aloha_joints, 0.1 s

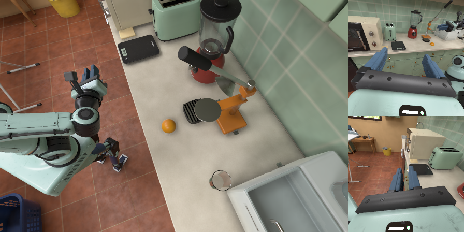R joints 42 -36 -11 127 67 85 53, 210 -270 286, 77 60 -20, 64 -73 25, 18. L joints -2 -23 -36 109 56 90 67, 237 278 299, 49 -86 -14, -87 -48 -9, 94. Torso joints 280. Camera -22 -705 753, 37 19 -91, 41 -91 -3
[-0.033, -0.393, -0.636, 1.895, 0.978, 1.563, 1.162, 1.00, 0.737, -0.620, -0.193, 2.209, 1.166, 1.482, 0.926, 0.19, 0.280]

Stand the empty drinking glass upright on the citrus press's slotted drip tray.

[-0.033, -0.393, -0.636, 1.895, 0.978, 1.563, 1.162, 1.00, 0.810, -0.613, -0.144, 2.243, 1.205, 1.298, 0.957, 0.00, 0.280]
